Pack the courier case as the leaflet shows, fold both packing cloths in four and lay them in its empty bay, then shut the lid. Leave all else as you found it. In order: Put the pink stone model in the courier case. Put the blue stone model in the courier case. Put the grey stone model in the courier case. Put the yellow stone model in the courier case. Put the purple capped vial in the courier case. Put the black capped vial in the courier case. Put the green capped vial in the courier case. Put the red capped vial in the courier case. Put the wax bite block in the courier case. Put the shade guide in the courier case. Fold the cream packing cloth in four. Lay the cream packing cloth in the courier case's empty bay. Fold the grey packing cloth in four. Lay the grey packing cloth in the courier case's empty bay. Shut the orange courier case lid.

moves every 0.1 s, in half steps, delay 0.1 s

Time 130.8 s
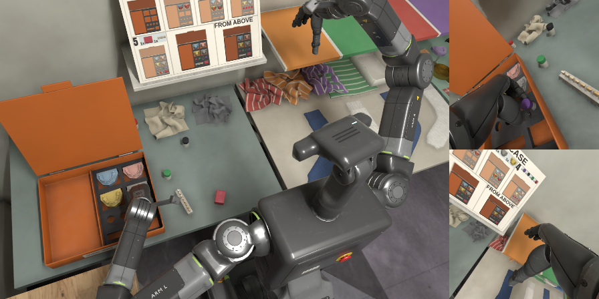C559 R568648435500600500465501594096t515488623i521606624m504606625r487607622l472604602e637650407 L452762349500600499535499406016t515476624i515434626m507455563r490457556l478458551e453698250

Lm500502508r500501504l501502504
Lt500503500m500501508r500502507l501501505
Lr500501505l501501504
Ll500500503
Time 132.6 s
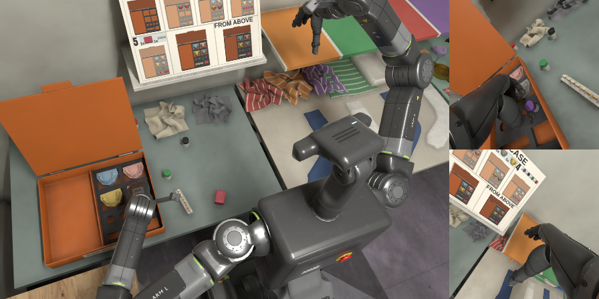C559 R568648435500600500465501594096t515488623i521606624m504606625r487607622l472604602e637650407 L452756350500600500535500406032t515486624i515421626m507457574r490460566l479461560e454697249

L514450531
L524460554500502500500
L535476576500504500500
L540490589500504500500
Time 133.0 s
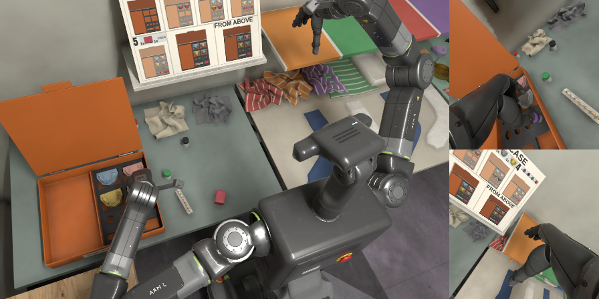C559 R568648434500600500465500594096t515488623i521606624m504606625r487607622l472604602e637650407 L455747358500600500534500406032t515486624i515421626m507457574r490460566l479461560e449697255

L542494593
L542496593500504500500
L540496593
L540498593502504502500e480480619
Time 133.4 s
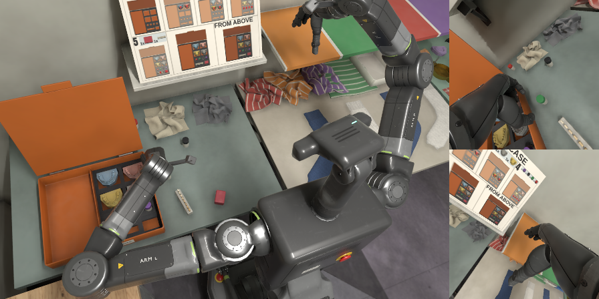C559 R568648435500600500465501594096t515488623i521606624m504606625r487607622l472604602e637650407 L464746378500600499531499405032t515486624i515421626m507457574r490460566l479461560e439693279

L540496591502504502500
L540492593502504500500
L544496591500504500500
L544500589502504500500
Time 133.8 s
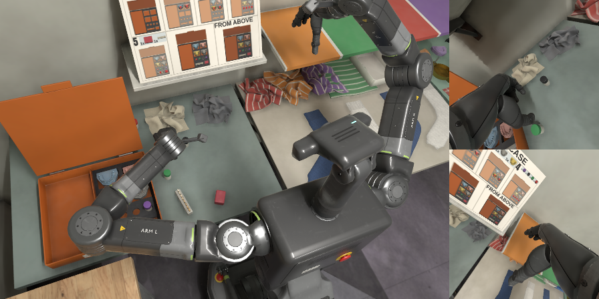C559 R568648435500600500465501594096t515488623i521606624m504606625r487607622l472604602e636650407 L472746398500600499529499404032t515486624i515421626m507457574r490460566l479461560e436690304

L537512577
L528524560502502500500
L523534548
L518538537
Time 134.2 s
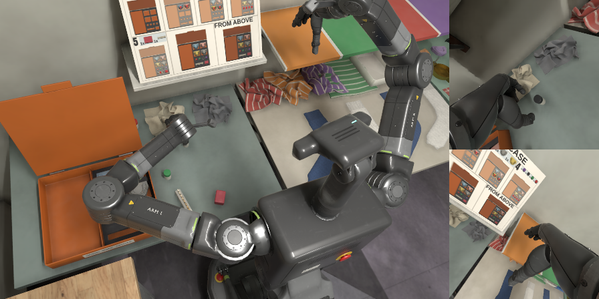C559 R568649435500600499465501594096t515488623i521606624m504606625r487607622l472604602e636650407 L479750413500600499527499404032t515486624i515421626m507457574r490460566l479461560e439690323

L511524521
L506506506
hold
hold
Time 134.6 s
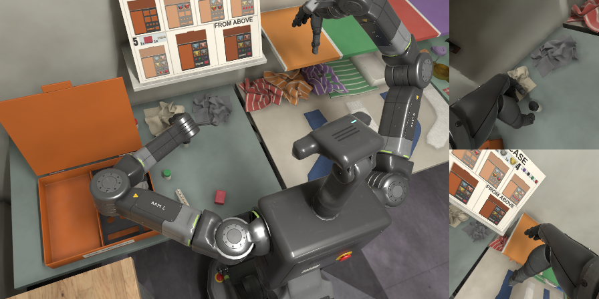C559 R568649435500600499465501594096t515488623i521606624m504606625r487607622l472604602e637650407 L481754417500600500527500404032t515486624i515421626m507457574r490460566l479461560e441692329

hold
hold
L500498498
L500498496
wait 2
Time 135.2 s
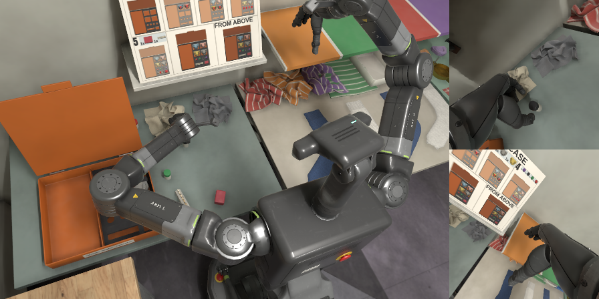C559 R568649435500600499465501594096t515488623i521606624m504606625r487607622l472604602e637650407 L480754417500600500527500404032t515486624i515421626m507457574r490460566l479461560e441692329

hold
L500510498e504498506
L500522500
L500528500
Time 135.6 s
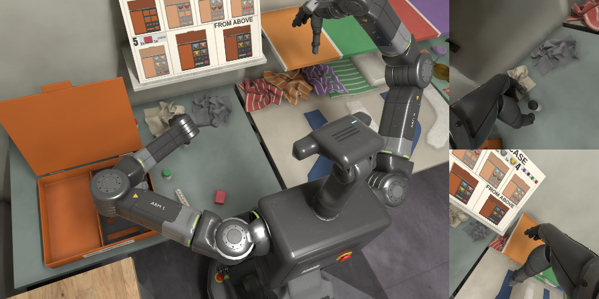C559 R568648435500600499465501594096t515488623i521606624m504606625r487607622l472604602e637650407 L480756417500600500527500404032t515486624i515421626m507457574r490460566l479461560e441692329

L500528498
L500526498
L500526498
hold
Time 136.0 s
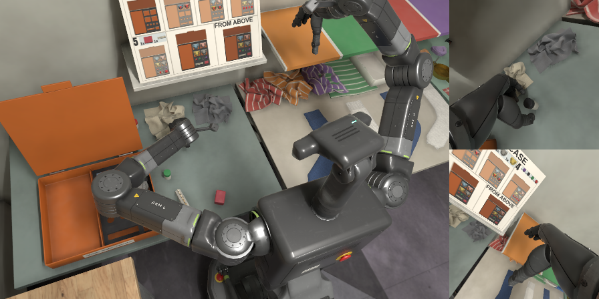C559 R568649435500600499465501594096t515488623i521606624m504606625r487607622l472604602e637650407 L480762417500600500527500404032t515486624i515421626m507457574r490460566l479461560e441695330

L500504498
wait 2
Lt500497500i500503500
Lt500495500i500505500
hold
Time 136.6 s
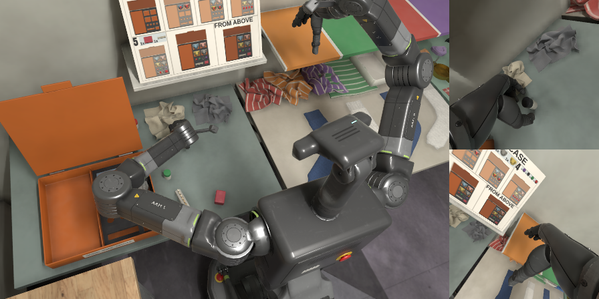C559 R568648435500600499465501594096t515488623i521606624m504606625r487607622l472604602e637650407 L480764417500600500527500404030t515485624i515422626m507457574r490460566l479461560e441696330

Lt500496500i500505500
Lt500496500i500505500
Li500505500
Lt500496500i500505500
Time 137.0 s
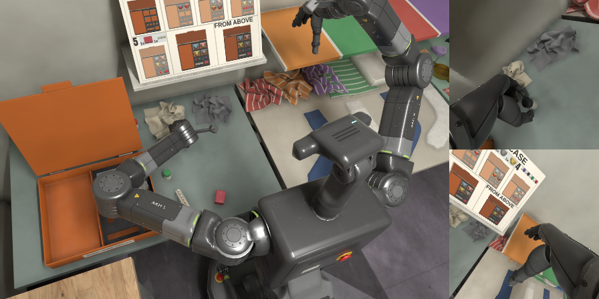C559 R568648435500600499465501594096t515488623i521606624m504606625r487607622l472604602e637650407 L480764417500600500527500404022t515480624i515429626m507457574r490460566l479461560e441696330

L502498498t500496500i500506500
Li500505500
Lt500496500i500506500
Lt500496500i500506500
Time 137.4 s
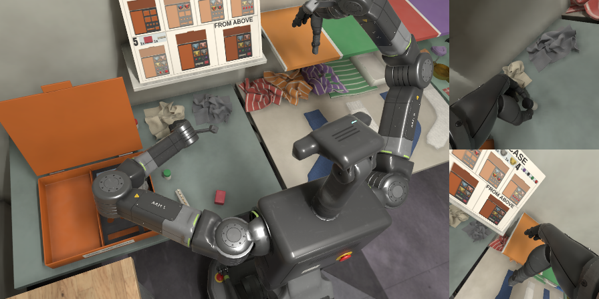C559 R568648435500600499465501594096t515488623i521606624m504606625r487607622l472604602e637650407 L480764417500600500527500404015t516476624i516435626m507457574r490460566l479461560e441696330

Lt499496500i500506500
Li501504499
Lt500491498i501510497m500500498r500500498l500500498
Lt502484496i503516494m500500497r500500497l501500497
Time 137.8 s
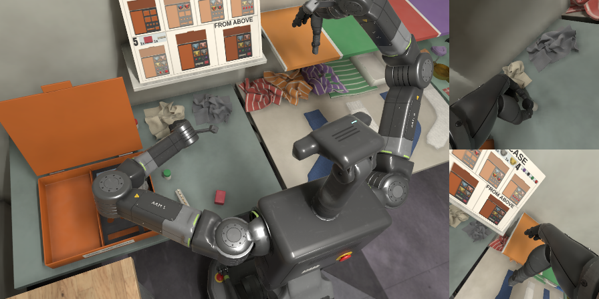C559 R568648435500600499465501594096t515488623i521606624m504606625r487607622l472604602e637650407 L480764417500600500527500404012t515475625i516438626m507457574r490460566l479461560e441696330

Lt502482495i502516494
Lt502481495i503518494m500500497r500500497l501499497
Lm500500497r500500497
Lm500500497l500500498
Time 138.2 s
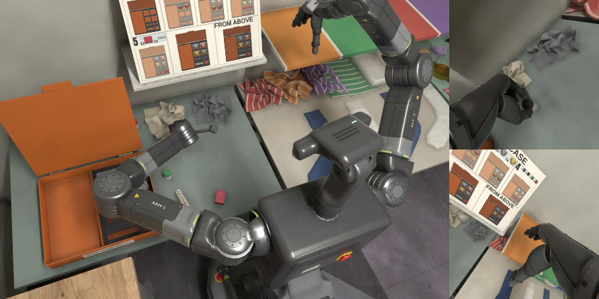C559 R568649435500600499465501594096t515488623i521606624m504606625r487607622l472604602e637650407 L480764417500600500527500404011t515474624i515439626m507457570r490460562l479461556e441696330

Lm500500497r500500497l500500498
hold
L502492498m500500497r500499497l500499498
L500472496
L500452496m500500497l500499498
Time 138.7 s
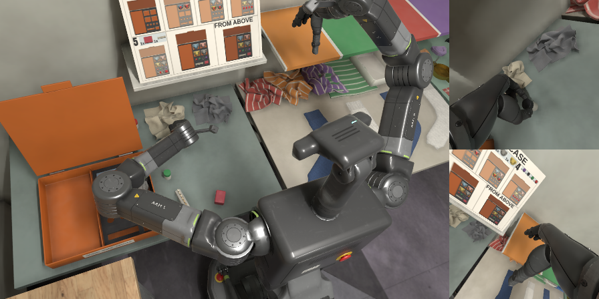C559 R568649435500600499465501594096t515488623i521606624m504606625r487607622l472604602e637650407 L480763417500600500527500404011t515474624i516439626m507457567r490460559l479460554e441696330

L502442496m500499498r499499498l500499498
L502440494e498470494
L497442488
L491446479t503481495m500499499r500498499
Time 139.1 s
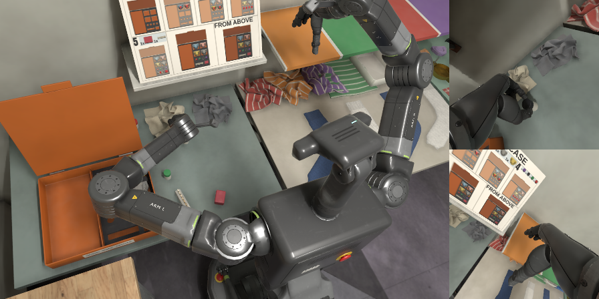C559 R568648435500600499465501594096t515488623i521606624m504606625r487607622l472604602e637650407 L480753416500600500527500404011t515474624i516439626m507456564r490459556l478459551e441691328

L481458461
L472470442500498500500
L466482432500496500500
L465490429
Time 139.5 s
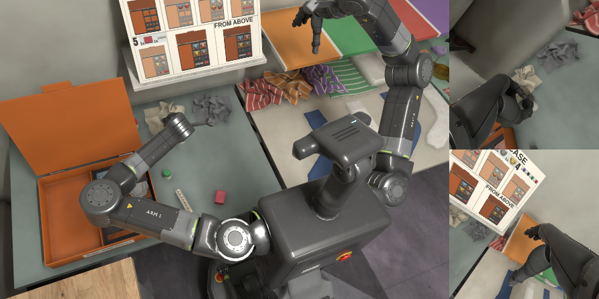C559 R568649435500600499465501594096t515488623i521606624m504606625r487607622l472604602e637650407 L476744409500600500528500404011t516473625i516439626m507455563r490457556l478459551e438688318

L463496429498498500500
L462498431498498500500
L462498431500496500500
L462498431
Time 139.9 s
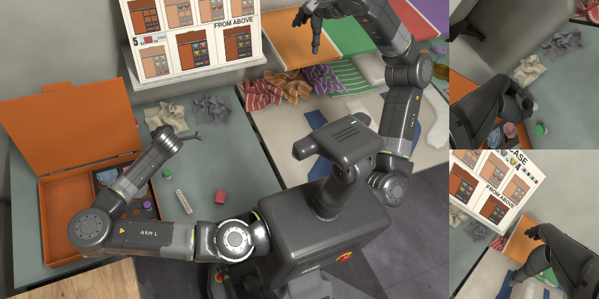C559 R568648435500600499465501594096t515488623i521606624m504606625r487607622l472604602e636650407 L468743394500600500530500404011t516473625i516439626m507455563r490457556l478459551e436690300

L463498429
L463498429498498500500
L464498433
L466498434498496500500
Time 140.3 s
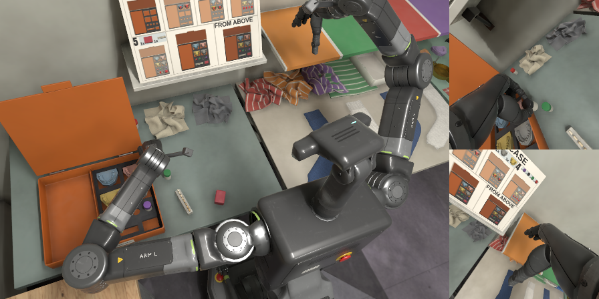C559 R568648435500600499465501594096t515488623i521606624m504606625r487607622l472604602e636650407 L459743379500600500531500405011t516473625i516439626m507455563r490457556l478459551e438693281

L464498433
L464498433500498500500
L464498431500498500500e539520420
L466500432e541526427
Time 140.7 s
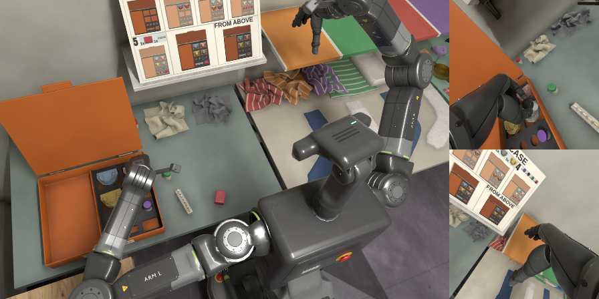C559 R568648435500600499465501594096t515488623i521606624m504606625r487607622l472604602e636650407 L451743364500600500533500406011t516473625i516439626m507455563r490457556l478459551e445696263

L468506436500496502500
L470514444
L479526458
L486536475
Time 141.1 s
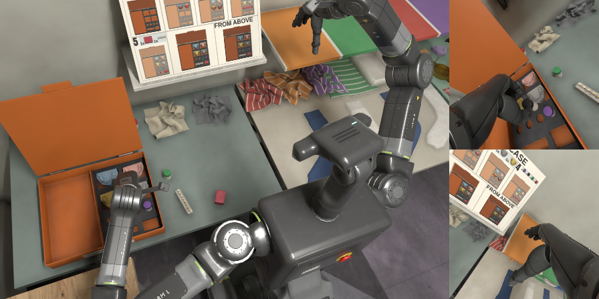C559 R568648435500600500465500594096t515488623i521606624m504606625r487607622l472604602e637650407 L444745351499600500535501406011t516473625i516439626m507455563r490457556l478459551e454700249

L493542485
L497540490
L498524496
hold
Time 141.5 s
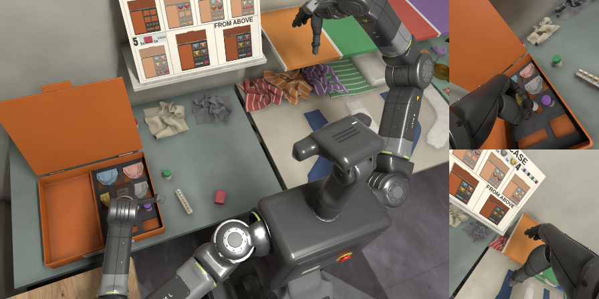C559 R568648435500600500465501594096t515488623i521606624m504606625r487607622l472604602e637650407 L442753346499600500535500406011t516473625i516439626m507455563r490457556l478459551e457699245

hold
hold
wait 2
L504498504
hold
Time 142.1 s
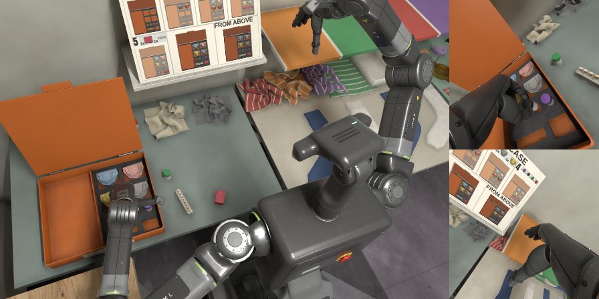C559 R568648435500600500465500594096t515488623i521606624m504606625r487607622l472604602e637650407 L442754346499600500535500406011t516473625i516439626m507455563r490457556l478459551e457699245

L502498502
hold
hold
L500508498e502506498
L498520496e502506500
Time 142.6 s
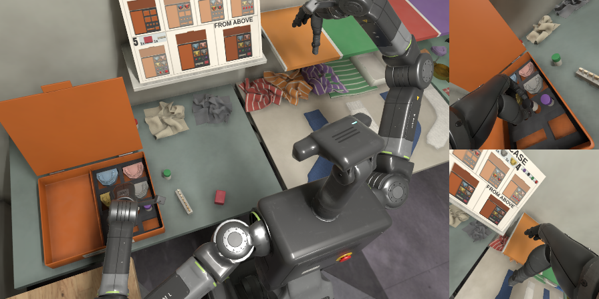C559 R568648435500600500465500594096t515488623i521606624m504606625r487607622l472604602e637650407 L442755346499600500535500406011t516473625i516439626m507455563r490457556l478459551e457699246

L498524496e502504498
L500522498
L502522500
L502520500
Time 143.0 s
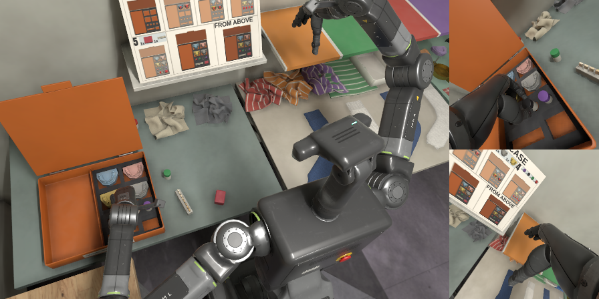C559 R568648435500600500465500594096t515488623i521606624m504606625r487607622l472604602e637650407 L441760346499600500535500406011t516473625i516439626m507455563r490457556l478459551e457700245

L502512500
L502504500
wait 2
Lt501490498i501509498
Lt500501500i500501500
Li500499500
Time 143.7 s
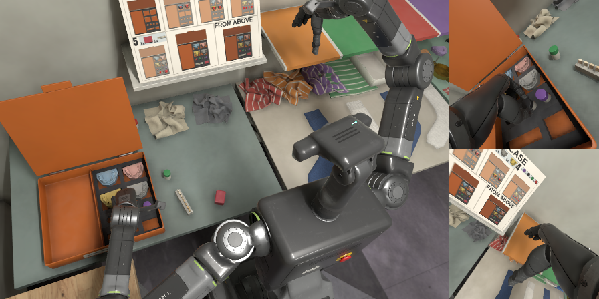C559 R568648435500600500465500594096t515488623i521606624m504606625r487607622l472604602e636650407 L441762346499600500535500406012t516473625i516438626m507455563r490457556l478459551e457700246

Lt500502500i500499500
Lt500502500i500498500
Lt500503500i500498500
Lt500507500i500490499m500502503r500502504l500500502
Lt500511500i500486499m500501503r500501504l500501503
Li500487499m500502508r500502507l501502506
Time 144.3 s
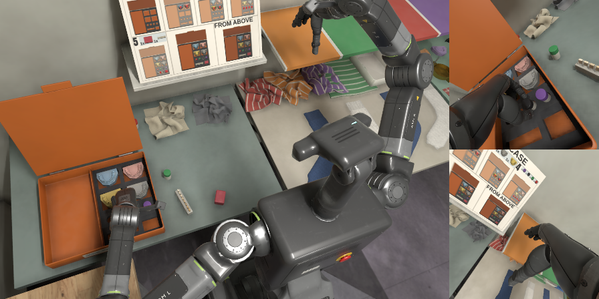C559 R568648435500600500465500594096t515488623i521606624m504606625r487607622l472604602e636650407 L441762346499600500535500406018t516478625i516434626m507455563r490457556l478459551e457700246

Lt499504500m499501507r500500504
Li499497500m499500506r500500504l500500503
Lm499499504r500500502l500500502
Lr500500502l500500502
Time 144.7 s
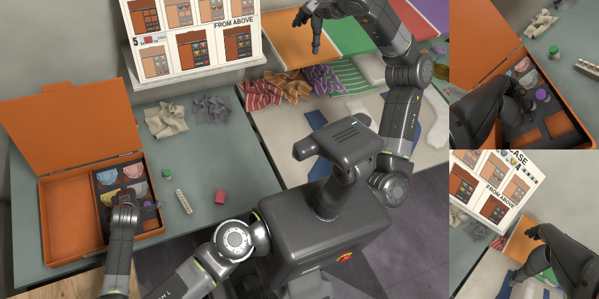C559 R568648435500600500465500594096t515488623i521606624m504606625r487607622l472604602e637650407 L441762346499600500535500406032t515486625i515421625m506457572r490459563l479461557e457700246

Lm500500502
Lr500501501
Lr500501501
hold
L502486502r500500501
L502466500
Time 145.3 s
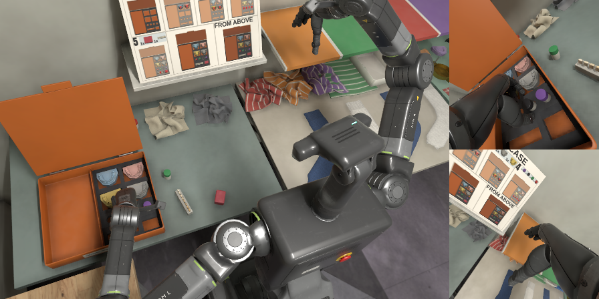C559 R568648435500600500465500594096t515488623i521606624m504606625r487607622l472604602e637650407 L441762346499600500535500406032t515486625i515420625m506457574r490460565l478461559e457700246

L502452500l500500501
L502450502
L509452513e493504510
L518456529500502498500e480504525
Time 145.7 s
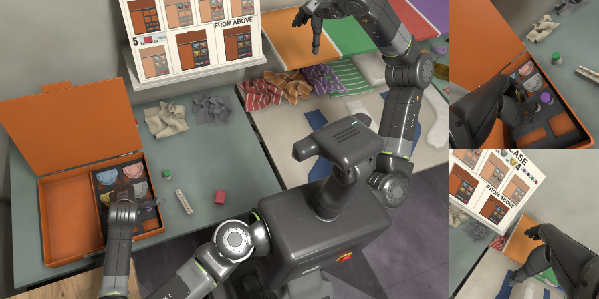C559 R568648435500600500465500594096t515488623i521606624m504606625r487607622l472604602e637650407 L441754346499600500535500406032t515486625i515420625m506457574r490459566l478461560e457699245

L531468548500504500500e467496540
L544484563498506500500e452488559
L553494572498506500500e447486573
L553494572500506500500e453484577
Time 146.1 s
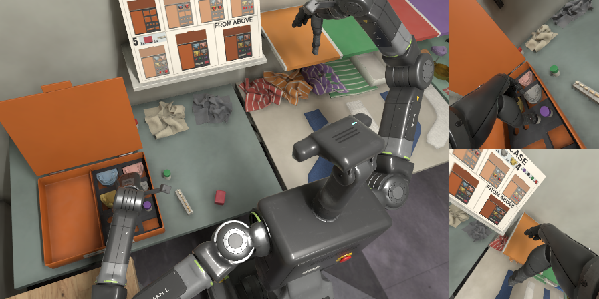C559 R568649435500600499466501594096t515488623i521606624m504606625r487607622l472604602e637651407 L447748355500600500533500406032t515486625i515420625m506457574r490459566l478461560e451699253

L551496570500506500500
L551494570502506500500
L548502565
L540516555500504500500
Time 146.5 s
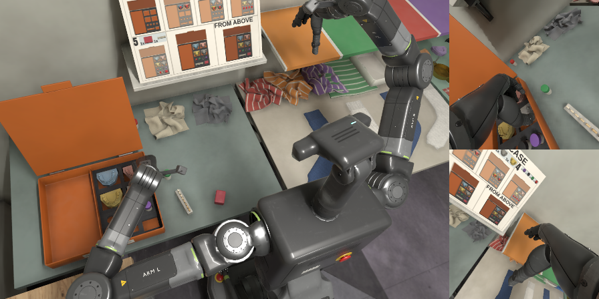C559 R568648435500600500465500594096t515488623i521606624m504606625r487607622l472604602e636650407 L458747370500600500529500404032t515486625i515420625m506457574r490459566l478461560e441695271

L533526544
L526532534
L517528521
L509514509
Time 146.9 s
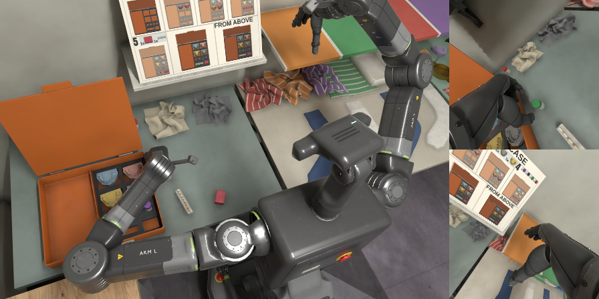C559 R568648435500600500465501594096t515488623i521606624m504606625r487607622l472604602e636650407 L465752380500600499527499404032t515486625i515420625m506457574r490459566l478461560e437694285

hold
hold
hold
hold
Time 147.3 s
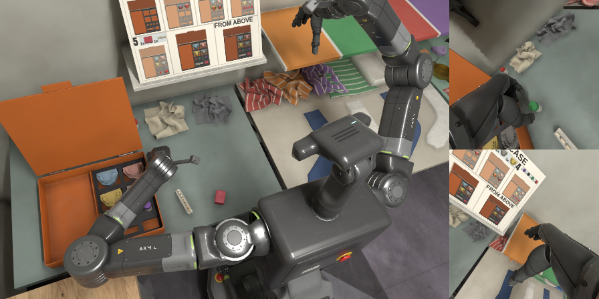C559 R568648435500600499465501594096t515488623i521606624m504606625r487607622l472604602e636650407 L466754381500600500527500404032t515486625i515420625m506457574r490459566l478461560e437694287

L502498498
hold
L500498498
hold
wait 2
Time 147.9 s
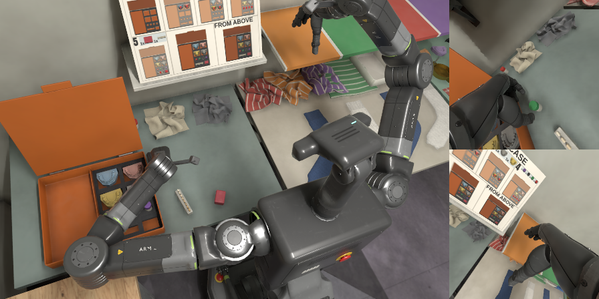C559 R568648435500600499465501594096t515488623i521606624m504606625r487607622l472604602e636650407 L466754381500600500527500404032t515486625i515420625m506457574r490459566l478461560e437694287

L502508498
L502520498
L502528500
L502530500
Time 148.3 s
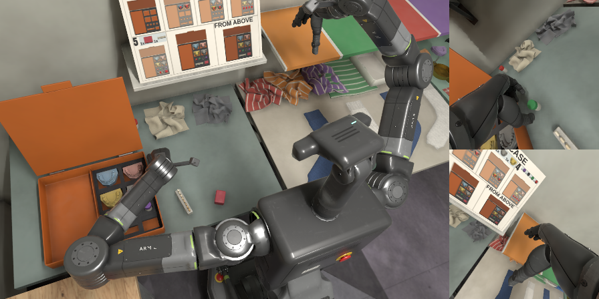C559 R568648435500600499465501594096t515488623i521606624m504606625r487607622l472604602e636650407 L466757381500600500527500404032t515486625i515420625m506457574r490459566l478461560e437694287

L500528500
L502524500
L502514500
hold
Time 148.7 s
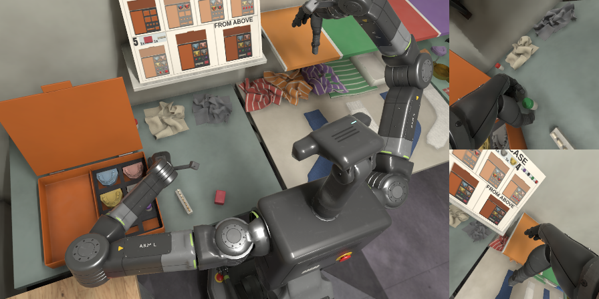C559 R568648435500600499465501594096t515488623i521606624m504606625r487607622l472604602e636650407 L465763381500600500527500404032t515486625i515420625m506457574r490459566l478461560e437695289

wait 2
Lt500495500i500505500
hold
Lt500495500i500505500
Lt500495500i500505500
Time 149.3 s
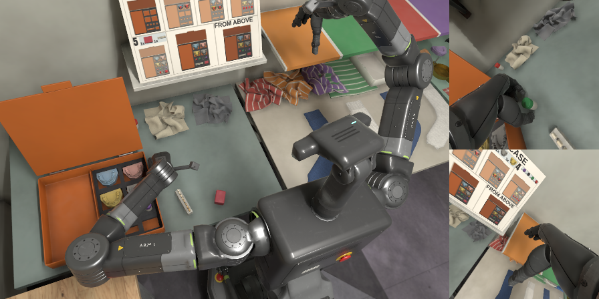C559 R568648435500600499465501594096t515488623i521606624m504606625r487607622l472604602e636650407 L465764381500600500527500404027t515483625i515424625m506457574r490459566l478461560e437695289

Lt500495500i500505500
Lt500495500i500505500
Lt500495500i500505500
Lt500494500i500505500
